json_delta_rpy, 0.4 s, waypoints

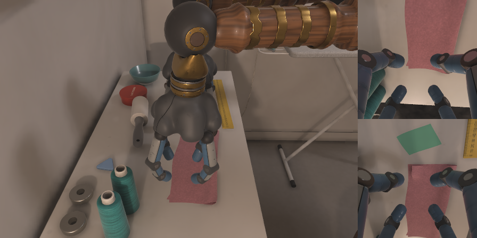R 912 -96 87, 4 0 -100, -70 71 -3, 65, tips 0 -43 179, 42 0 179, 0 42 179, -42 0 179. L 919 97 89, 7 0 -100, -71 -70 -5, 65, tips 0 43 179, 42 0 178, 0 -42 179, -42 0 179. Camera 888 519 504, 7 -81 -58, -100 -6 -3

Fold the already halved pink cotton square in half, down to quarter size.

{"right": {"position": {"x": 0.7, "y": -0.4, "z": 1.7}, "rotation": {"roll": 0.0, "pitch": 0.1, "yaw": 0.0}, "grip": 0.37, "thumb": {"thumb_x": 0.0, "thumb_y": -3.0, "thumb_z": -0.1}, "index": {"index_x": 3.5, "index_y": 0.0, "index_z": 0.0}, "middle": {"middle_x": 0.0, "middle_y": 3.8, "middle_z": 0.0}, "ring": {"ring_x": -3.4, "ring_y": 0.0, "ring_z": 0.0}}, "left": {"position": {"x": 1.0, "y": 0.2, "z": 0.7}, "rotation": {"roll": 0.0, "pitch": 0.1, "yaw": 0.0}, "grip": 0.37, "thumb": {"thumb_x": 0.0, "thumb_y": 3.0, "thumb_z": -0.1}, "index": {"index_x": 3.9, "index_y": 0.0, "index_z": 0.0}, "middle": {"middle_x": 0.0, "middle_y": -4.3, "middle_z": 0.0}, "ring": {"ring_x": -3.9, "ring_y": 0.0, "ring_z": 0.0}}}
